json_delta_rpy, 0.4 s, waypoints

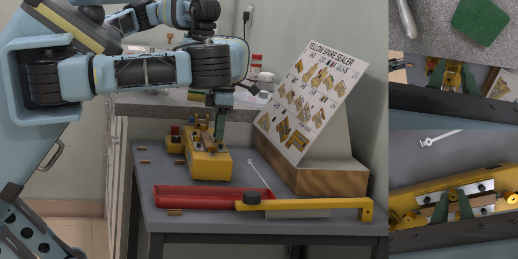R 491 24 87, 0 0 -100, -2 -100 0, 20. L 452 259 188, 0 0 -100, 100 -1 0, 30. Base. Camera 217 -1636 536, 12 96 -25, 99 -10 9

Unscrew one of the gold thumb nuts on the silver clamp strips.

{"right": {"position": {"x": 0.0, "y": 0.0, "z": -1.0}, "rotation": {"roll": 0.0, "pitch": 0.0, "yaw": 55.0}, "grip": 0.08}, "left": {"position": {"x": 0.0, "y": 0.1, "z": -0.5}}}
